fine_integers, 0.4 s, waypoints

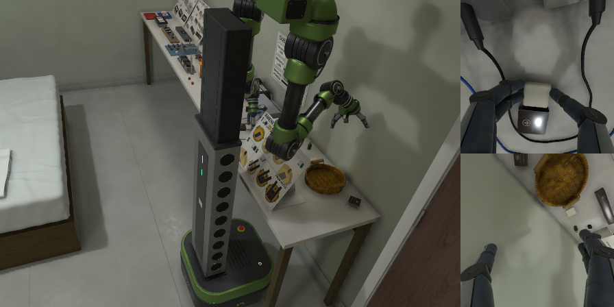R 485 -115 344, 41 11 -91, -72 65 -24, 126, tips 0 -75 146, 12 74 147, -12 74 147. L 284 423 21, 4 -2 -100, -29 -96 0, 39, tips 0 28 145, 12 -28 147, -12 -28 146. Base. Camera -612 -1136 1208, 35 70 -62, 92 -38 8
48469,-11460,34398,-11481,24536,-1042,12610,0,-7487,14558,1151,7367,14672,-1151,7368,14672,28449,42343,2069,30985,-4509,642,3880,0,2804,14466,1152,-2767,14652,-1152,-2805,14639,0,0,0

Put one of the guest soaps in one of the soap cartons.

48408,-11471,34411,-11480,24531,-1044,12610,0,-7483,14560,1152,7360,14675,-1152,7360,14675,27313,42653,2075,30995,-4498,633,2390,0,1654,14153,1152,-1688,14377,-1151,-1735,14367,4,0,-1
